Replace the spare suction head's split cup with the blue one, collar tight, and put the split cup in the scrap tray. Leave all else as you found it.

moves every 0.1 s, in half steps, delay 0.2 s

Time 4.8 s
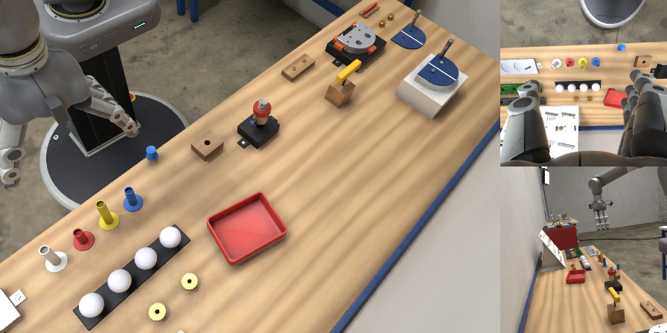C558 R442629335500600500575500566152t500408676i530590678m500590678r470590678e419539429

hold
Ri500503499r500503499
Ri500513494r500513494
Ri500520490r500520490
Ri500527483r500527483
Ri500521485r500521485
Ri500514489r500514489
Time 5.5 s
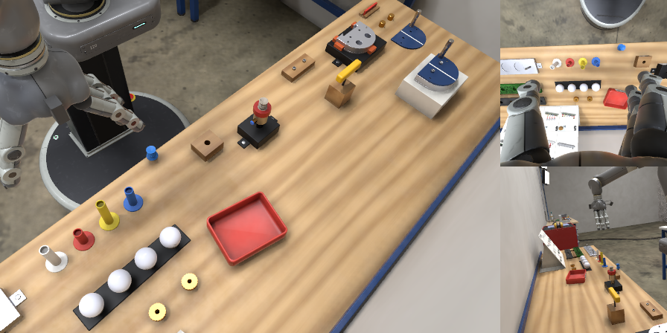C558 R442629335500600500575500566152t500407676i530610668m500590678r470610668e419539429

Ri500507494r500507494
hold
Rt500501500m500499500
R509498507500502500500t500509500m500491500
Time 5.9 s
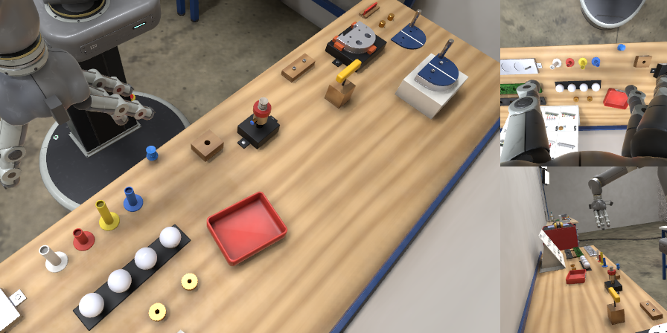C558 R442629335500600500575500566152t500407676i530624657m500590678r470624657e419539429

R522494517500506500500t500512500m500488500
R543494533500514500500t500511499m500489499
R563498546500522500500t500509499m500490499
R574502555500528500500t500507500m500489500
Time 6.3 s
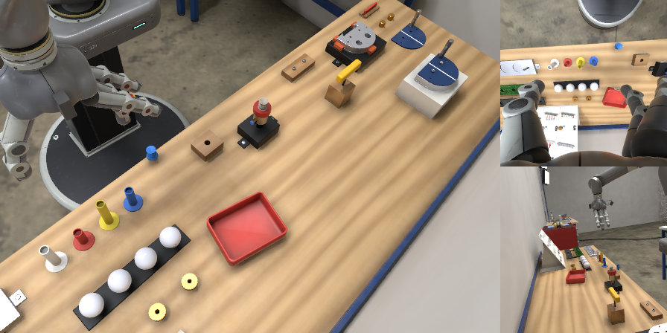C558 R447629339500600500578500562136t500419676i530624657m500578678r470624657e419539432

R576504557500532500500t500507500m500488500
R574506555500534500500t500507500m500488500
R569508551502534500500t500507500m500488500
R565508550502534498500t500508500m500488500
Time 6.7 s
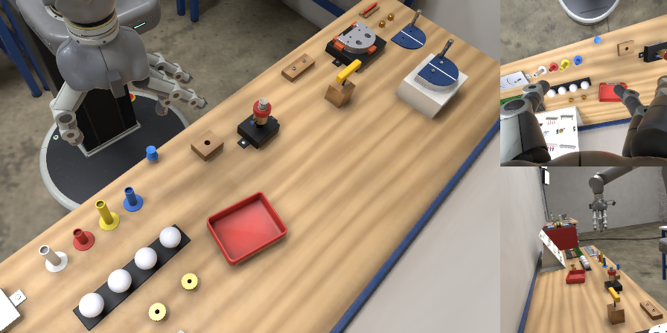C558 R463630352499600500591501541113t500427676i530624657m500564678r470624657e420538437

R563510546500534498500t500508500m500488500
R560510545500534500500t500509500m500488500
R558512543502534500500t500509500m500488500
R558514541502534498500t500510499m500488500
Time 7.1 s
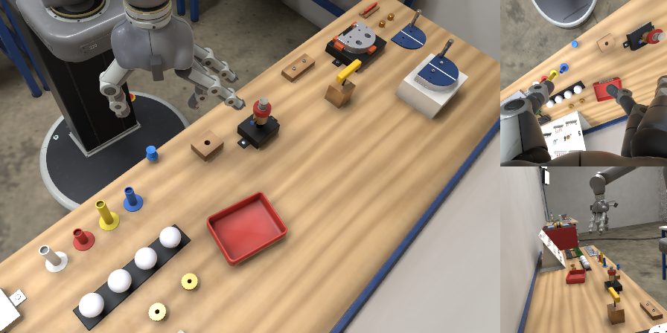C558 R478632362499600500599501515090t500435676i530624657m500549678r470624657e422537439

R556514541500534498500t500510500m500495500
R556514543500536500500t500510500m500496500
R558514545500536500500t500511500
R558516543500534498500t500511500m500498500
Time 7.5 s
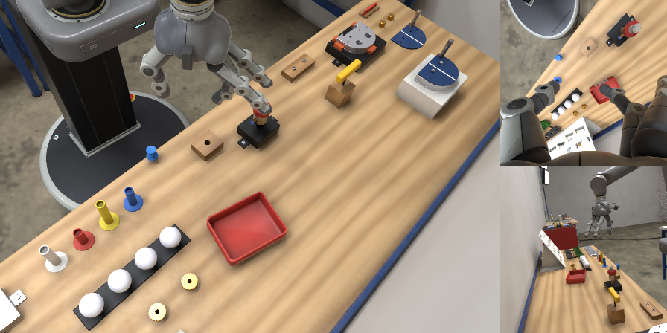C558 R491635372499600500599501487070t500446676i530624657m500540678r470624657e425538439

R556520543500534498500t500502500
R559524547500534498500t500505499i500497502m500489498r500497502
R563528548500534498500t500504500i500501500m500499500r500501500
R563534548500534498500t500505500
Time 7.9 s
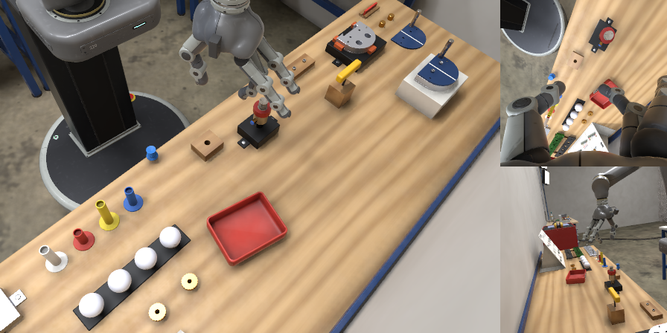C558 R504639382500600500592500461058t500454676i530624658m500536678r470624658e429539438

R565542550500534500500t500502500i500501499m500501500r500501499
R561556547502532500500t500503500m500503500
R552568540500528498500m500502500
R534568526500520498500i500501500r500501500
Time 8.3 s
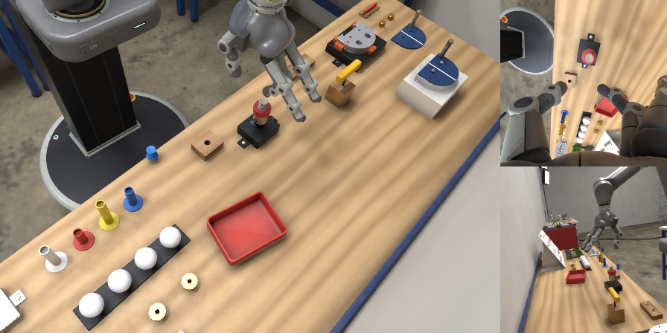C558 R518649393499600500579501438054t500458676i530624657m500536678r470624657e438541434

R513562510500512498500
R502546500
R498524500
R498508500
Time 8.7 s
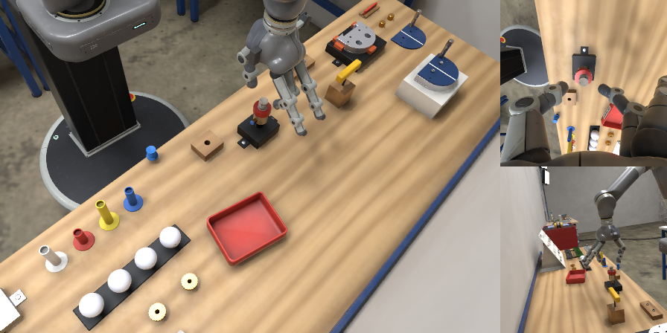C558 R523663396499600500571501430054t500460676i530625657m500537678r470625657e445545431

R500502500500500498500
hold
hold
R500504500500512500500
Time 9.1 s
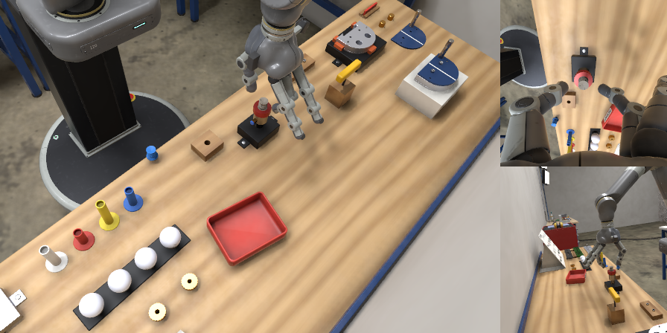C558 R523664396500600500571500430054t500460676i530625657m500537678r470625657e445545431

R500508500500524500500t500505499i500498501m500493499r500498501
R500510500500528500500t500503500i500499500m500498500r500499500
R500512500500532500500t500506499i500499501m500492499r500499501
R500520500500532500500t500500501i500502499m500500501r500502499
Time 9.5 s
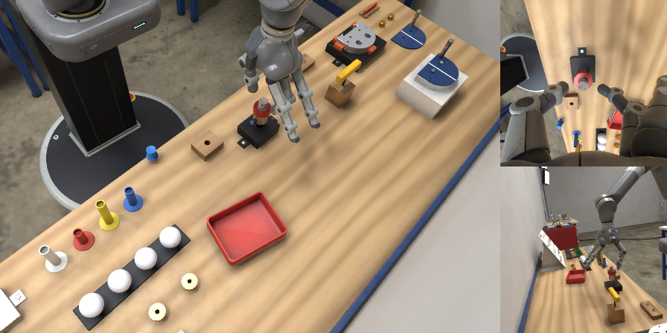C558 R523665396500600500560500420048t500462676i530623658m500534677r470623658e446545431

R500526500500528500500m500502501
R500530500500516500500
R500530500500510500500m500502500
R500518500500530498500
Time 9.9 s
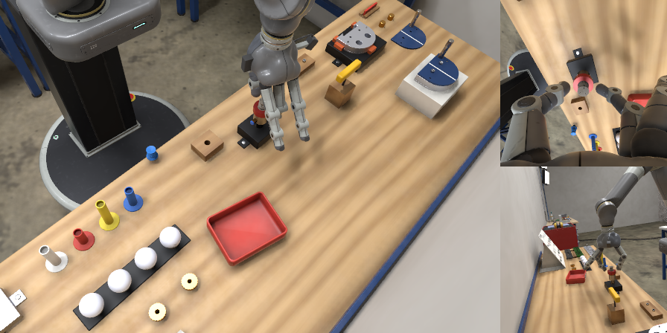C558 R523671396500600500543500410048t500462676i530625657m500534678r470625657e449546430

R500504500500560498500
R498498500500582500500
R500500500500596500500t500501499
R500500500500602500500
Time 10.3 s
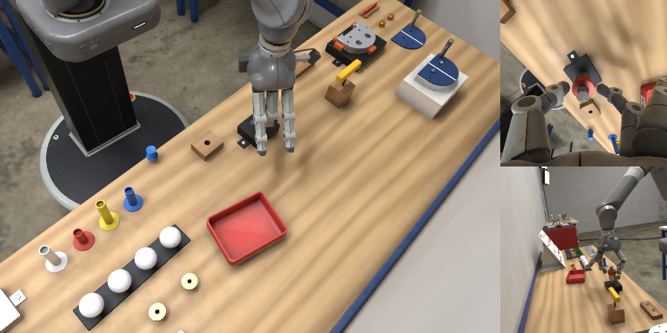C558 R523673396500600500503500400049t500462676i530625657m500535678r470625657e451547432

R498500500500602500500
R500500500500600500500
R500500500500600500500
R500500500500602500500
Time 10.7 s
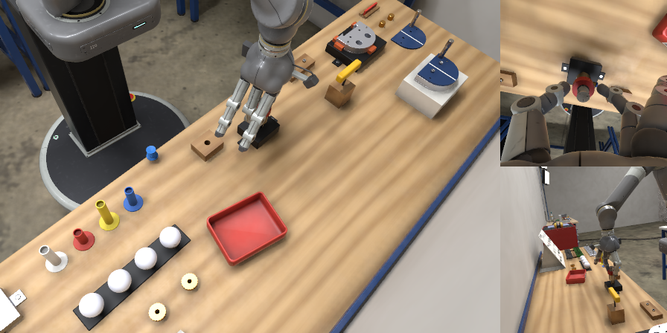C558 R524673396500600500431501428048t500463676i530625657m500535678r470625657e453547436

R498500500500602500500
R500500502498600500500
R500500502500598500500
R500500500500584500500
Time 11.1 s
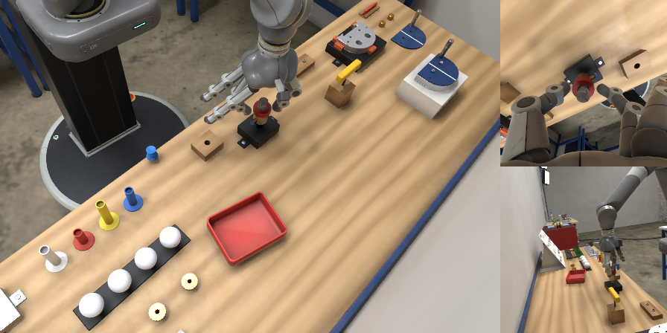C558 R524673396501600500400501499048t500463676i530625657m500535678r470625657e455547440

R498500498500564502500
R500500500500536500500
hold
hold
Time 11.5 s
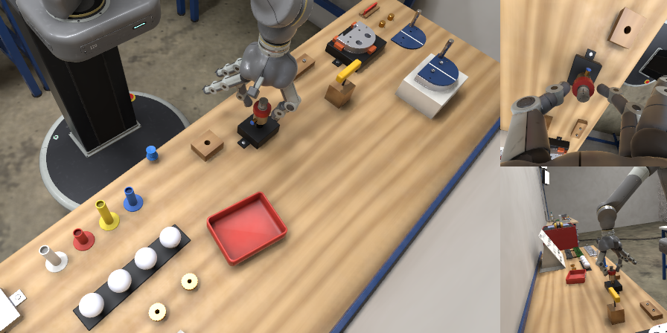C558 R524673396500600500412500547048t500463676i530625657m500535678r470625657e457547443

R498500500500496502500t500504500m500496500
R500500500500494502500m500495500
R500498500500484500500t500504500m500495500
R500498500500468498500t500504500m500495500
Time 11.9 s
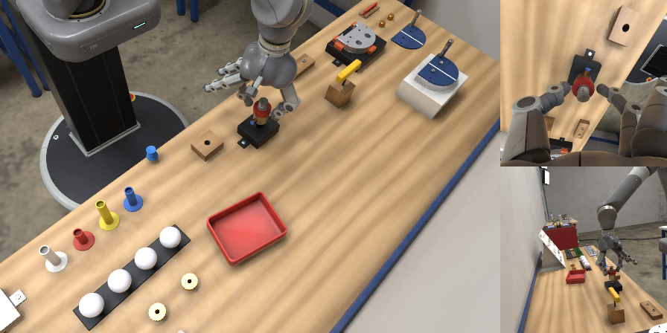C558 R523673396500600500411500546043t500466676i530625657m500532678r470625657e457547443

R500500500500446500500t500504500m500495500
R500500500500428500500m500494498
R500500498500412500500t500511497i500497503m500482494r500497503
R500498498500402500500t500519494i500493506m500470488r500493506
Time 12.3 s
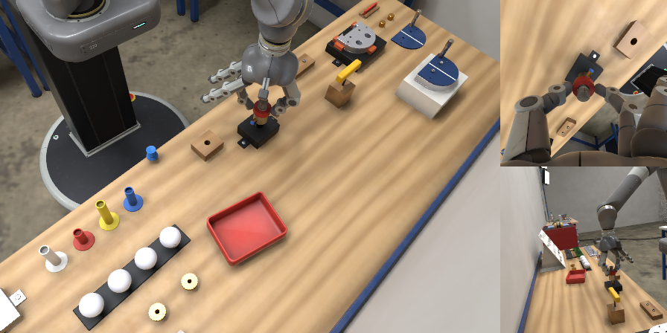C558 R524673396500600500400500508037t500469676i530625657m500529678r470625657e456547441

R500498498500398500500t500521492i500491508m500467486r500491508
R500498500500400500500t500523492i500492506m500466486r500492506
R500498500500400500500i500492506r500492506
R502498498500398500500i500493505r500493505
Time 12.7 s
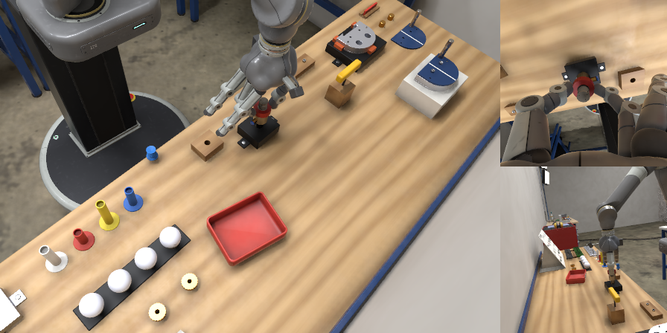C558 R523673396500600500424500436033t500470675i530616665m500527677r470616665e454547437

R502498498500398500500
R502498500500398500500e487500476
R502498500502398500500
R500498498502398500500
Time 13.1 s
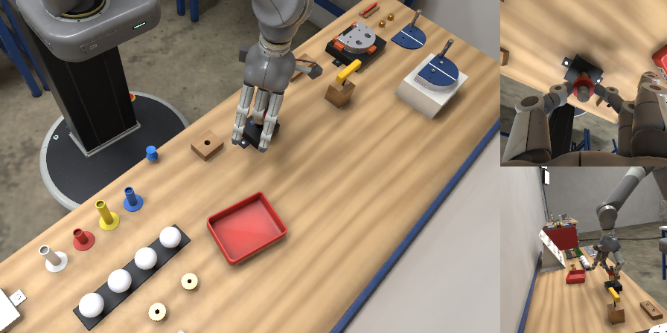C558 R523673397500600500493500400033t500470675i530606671m500527677r470606671e451547432

R500498500500400500500
R502498500500400500500
R502498500502398500500
R500498500500398500500
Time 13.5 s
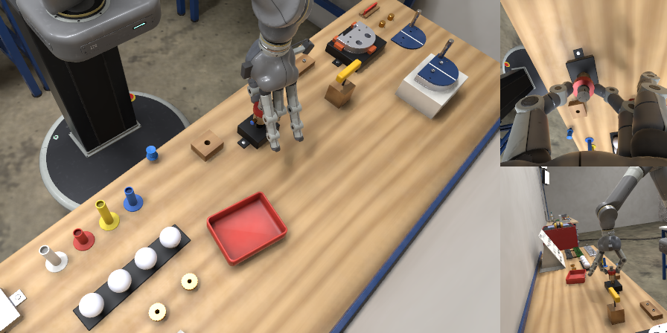C558 R523673396500600500566500425033t500470675i530606672m500527677r470606672e449547428

R500498500500398500500
R500498500500398500500
R500498500500398500500
R500498500500400500500
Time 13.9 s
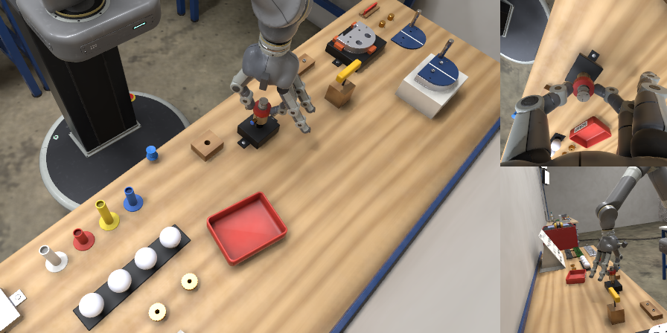C558 R523673396500600500600500495033t500470675i530606672m500527677r470606672e447547425

R500498500500400500500
R500498500500398502500
R500498500500398502500
R500498500500398500500
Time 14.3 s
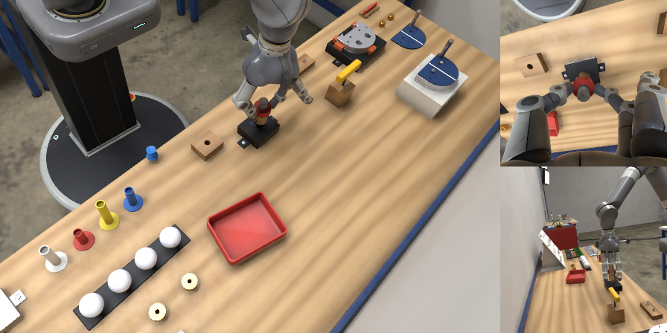C558 R523673396500600500574500567033t500470675i530606672m500527677r470606672e445548420

R500498500500398500500
R500498500500398500500
R498498500500400500500
R498498500500412500500
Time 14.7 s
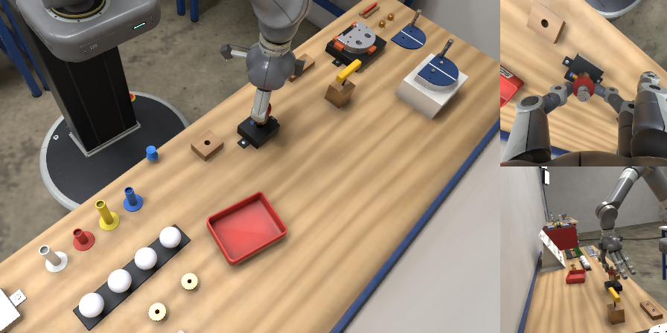C558 R523673396500600500504500600033t500470675i530606672m500527677r470606672e443549416

R500498500500430500500
R500498500500458500500
R498498500500484500500
hold
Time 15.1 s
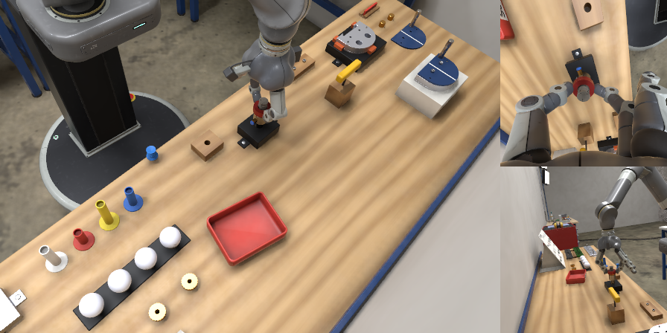C558 R523673396500600500452500588033t500470675i530606672m500527677r470606672e441551412

hold
R500498500500506500500t500514496i500501499m500479493r500501499
R500498500500512500500t500502499i500501500m500496499r500501500
R498498500500530500500t500499500m500501500
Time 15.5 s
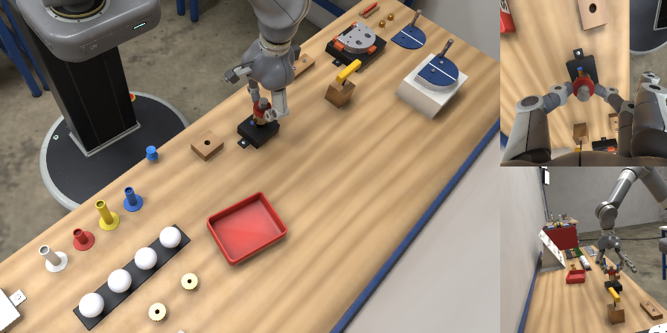C558 R523673396500600500452500588033t500470675i530605672m500527678r470605672e441551412

R500500500500552500500t500498500i500502499m500502500r500502499
R500500500498574500500t500497500i500501500m500503500r500501500
R500500500500594500500t500495500i500504498m500505500r500504498
R500500500500602500500t500494500i500510493m500505500r500510493
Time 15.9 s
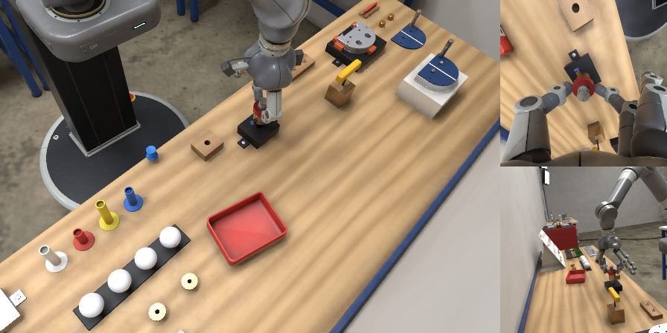C558 R523673396500600500489500599039t500467675i530607671m500530678r470607671e443550415

R500500500500602500500i500512491r500512491
R500498500500602500500t500499500i500512491r500512491
R500498500500604500500i500509492r500509492
R500500500500602500500i500505495r500505495
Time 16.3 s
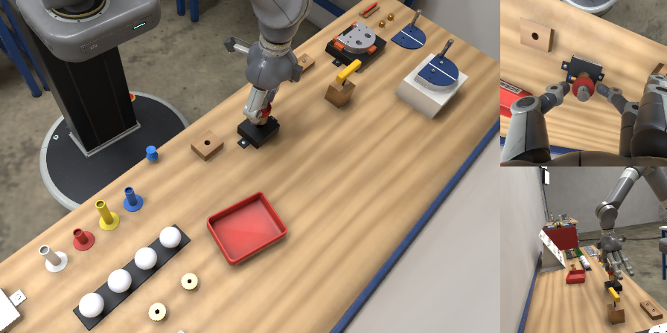C558 R523673396500600500564500577049t500462676i530617664m500535678r470617664e445548420

R500500500500602500500i500504496r500504496
R500500500500602500500
R500500498500602500500i500502498r500502498
R500500498500602500500
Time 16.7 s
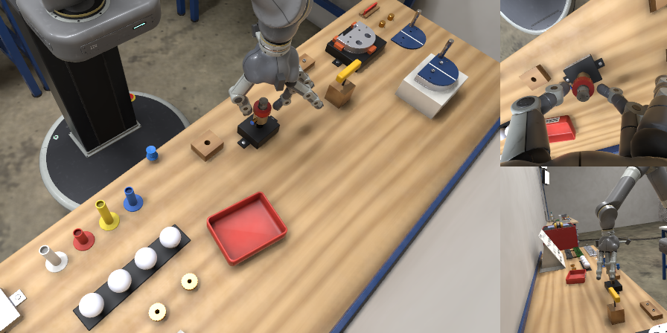C558 R523673396500600500600500508049t500463676i530623658m500535678r470623658e447547424

R498498500500602500500
R498498502500602500500i500501500r500501500
R500500500500602500500
R500500500500602500500
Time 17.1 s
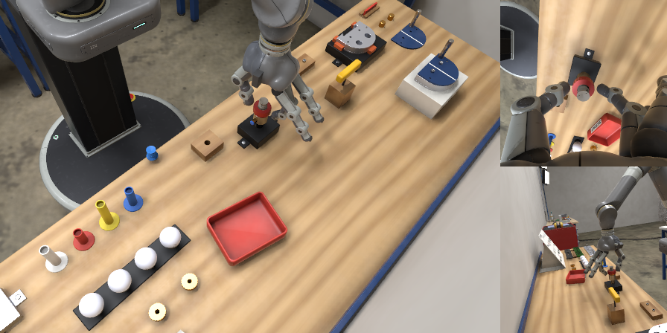C558 R523673397500600500575500434049t500463676i530625657m500535678r470625657e449547429

R500500500500602500500
R500500500500602500500
R500500500500602500500
R500500500500602500500
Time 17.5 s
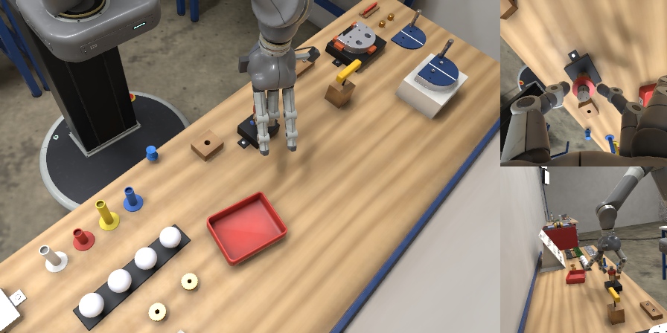C558 R523673397500600500504500400049t500463676i530625657m500535678r470625657e451547432

R500500500500602500500
R500500500500602500500
R500500500500600500500
R498500502498602500500e506500511
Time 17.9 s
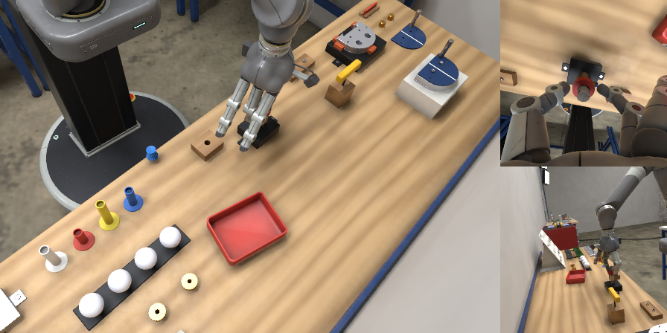C558 R524673396501600500431501428049t500463676i530625657m500535678r470625657e453547436

R498500502498602500500e506500513
R500500500500602500500
R500500500500598500500
R500500498500584500500
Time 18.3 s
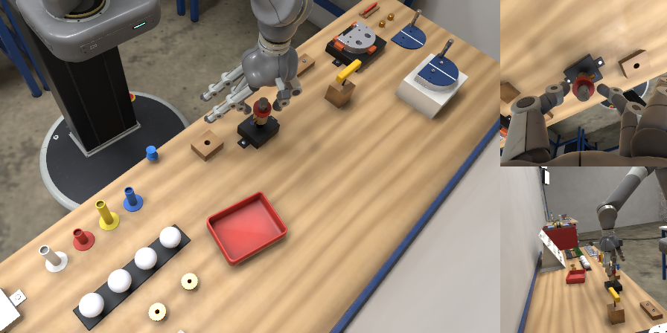C558 R524673396500600500400500499049t500463676i530625657m500535678r470625657e455547440

R500500500500564500500
R500500500500536500500
hold
hold
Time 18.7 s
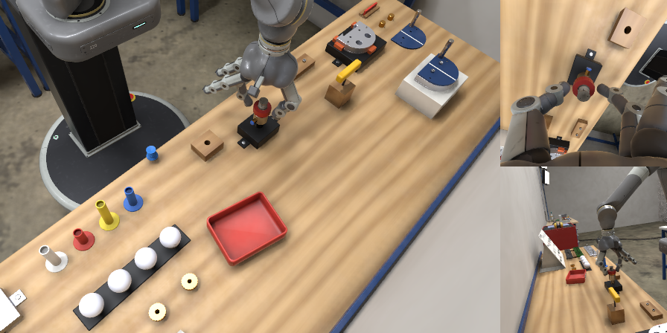C558 R524673396500600500412500547049t500463676i530625657m500535678r470625657e456547442

R500500500500496500500t500504500m500496500
R500500500500494500500m500495500
R498500500500484500500t500504500m500495500
R498500500500468500500t500504500m500495500
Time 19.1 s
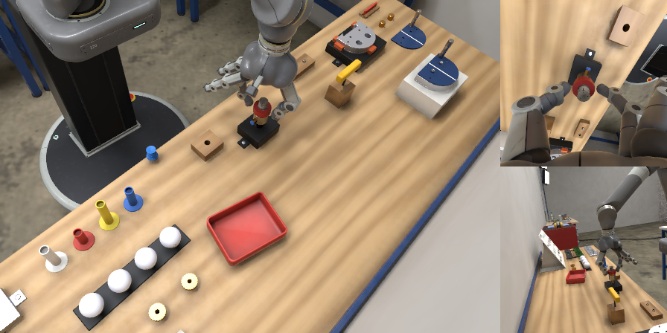C558 R524673396500600500411500546044t500465676i530625657m500532678r470625657e456547442

R500500500500446500500t500504500m500495500
R500500500500428500500t500499500m500499500
R500500500500412500500t500508498i500498502m500487496r500498502
R500498500500402500500t500516495i500495505m500475490r500495505
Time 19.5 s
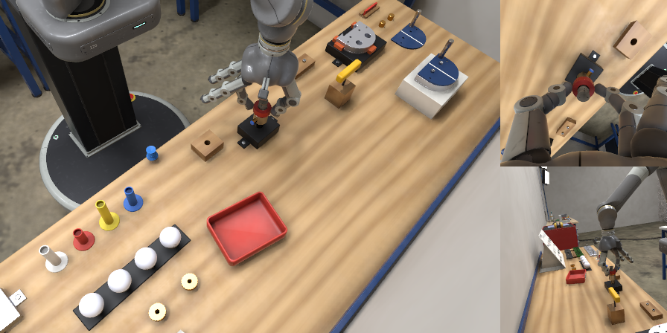C558 R523673396500600500400500508038t500468676i530625657m500529678r470625657e455547440

R502498498500400500500t500522492i500492507m500466485r500492507
R502498498500398500500i500492507m500468487r500492507
R502496500500398500500t500522492i500492506m500467486r500492506
R500496500500400500500t500521493i500492506r500492506
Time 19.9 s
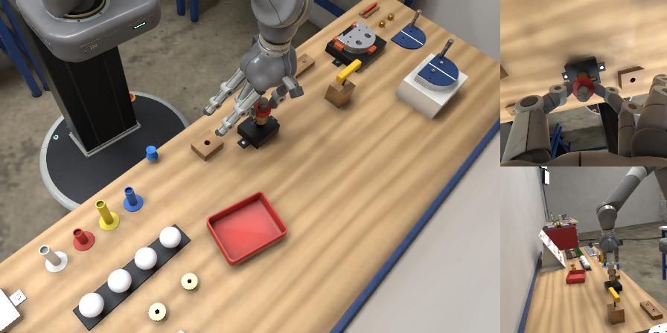C558 R523673396500600500424500435033t500470675i530618663m500527677r470618663e453547436

R500498500500398498500i500493505r500493505
R500498500500398500500i500493505r500493505
R500496500500398500500i500496502r500496502
R502496500502398500500
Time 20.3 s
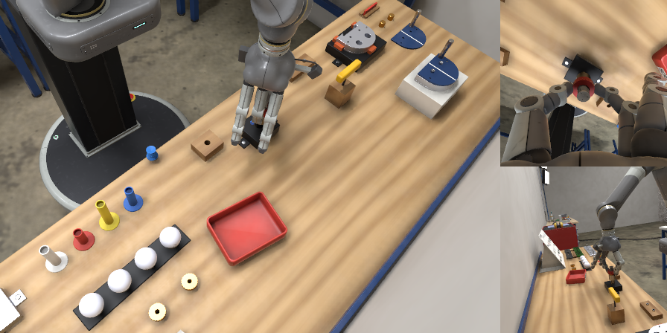C558 R523673397500600500493500400033t500470675i530609670m500527677r470609670e451547433

R500496500500400500500
R500498500500400500500
R500498500500398500500
R500496500500398500500
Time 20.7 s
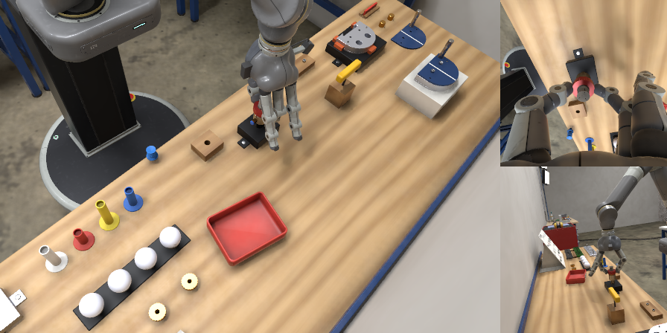C558 R523673396500600500566500425033t500470675i530601674m500527677r470601674e449547429

R500496500500398500500
R500498500500398500500
R500498500500400500500
R500498500500398502500
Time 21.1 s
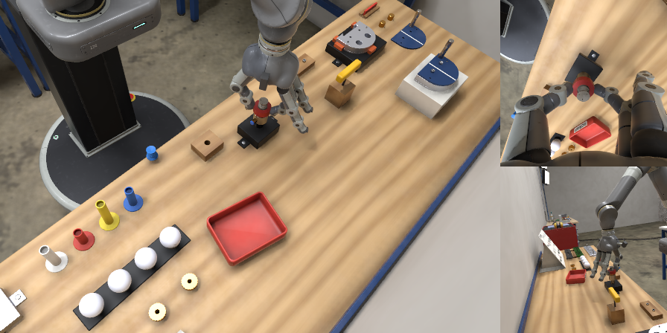C558 R523673396500600500600500494033t500470675i530601675m500527677r470601675e447547425

R500498500500398502500
R500496500500398500500
R498496500500398500500e485504476
R500498500500398500500
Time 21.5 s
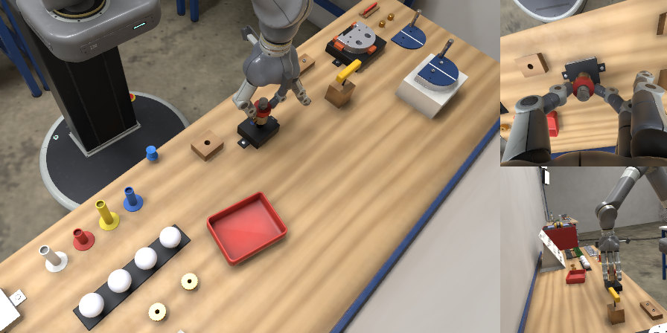C558 R523673396500600500574500567033t500470675i530601675m500527677r470601675e445548421

R500498500500400500500
R498498500500400500500
R498498500500400500500
R500498500500412500500
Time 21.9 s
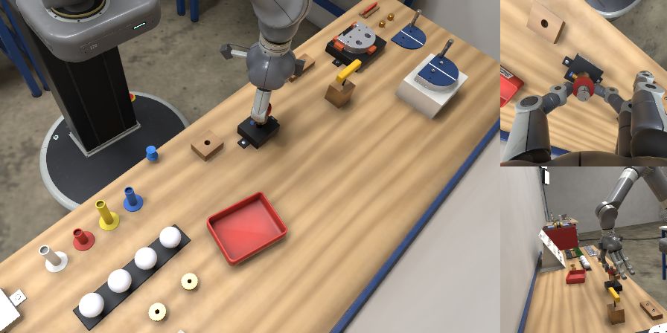C558 R523673396500600500504500600033t500470675i530601675m500527677r470601675e443549415

R500498500500428500500
R500498500500456500500
hold
R500498500500498500500
